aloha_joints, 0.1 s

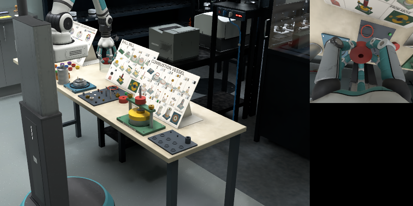R joints -20 27 129 0 23 151, 432 141 1057, 0 0 -100, -66 -75 -1, 50, tips 0 -34 146, 31 -10 146, 19 26 146, -19 26 146, -32 -10 146. Torso joints 902. Base. Camera -922 -2042 1855, 57 72 -40, 78 -62 1
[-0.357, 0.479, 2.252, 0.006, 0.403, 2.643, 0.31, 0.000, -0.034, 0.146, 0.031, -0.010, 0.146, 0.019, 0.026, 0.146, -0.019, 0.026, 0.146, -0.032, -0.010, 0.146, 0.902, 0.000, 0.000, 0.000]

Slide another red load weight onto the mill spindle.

[-0.248, 0.390, 2.333, -0.002, 0.417, 2.541, 0.22, 0.000, -0.004, 0.130, -0.008, 0.003, 0.120, -0.006, -0.005, 0.121, 0.005, -0.008, 0.119, 0.009, -0.001, 0.120, 0.902, 0.000, 0.000, 0.000]
